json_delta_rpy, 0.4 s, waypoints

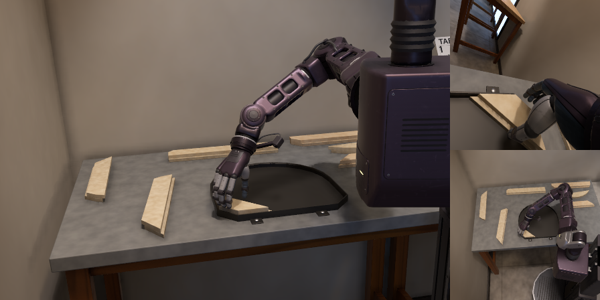R 366 -273 39, 4 6 -100, 46 89 7, 62, tips 13 2 105, 17 77 106, 3 76 105, -11 77 102, -23 79 90. Base. Camera 253 804 527, 12 -94 -32, -99 -11 -5

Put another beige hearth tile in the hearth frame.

{"arm": {"position": {"x": -10.1, "y": -8.3, "z": 28.2}, "rotation": {"roll": 0.1, "pitch": -0.1, "yaw": -3.6}, "thumb": {"thumb_x": 0.0, "thumb_y": -0.1, "thumb_z": 0.0}, "index": {"index_x": 0.0, "index_y": -0.2, "index_z": 0.0}, "middle": {"middle_x": 0.0, "middle_y": 0.1, "middle_z": 0.0}, "ring": {"ring_x": 0.0, "ring_y": 0.1, "ring_z": 0.0}, "little": {"little_x": 0.2, "little_y": 0.6, "little_z": 0.0}}}
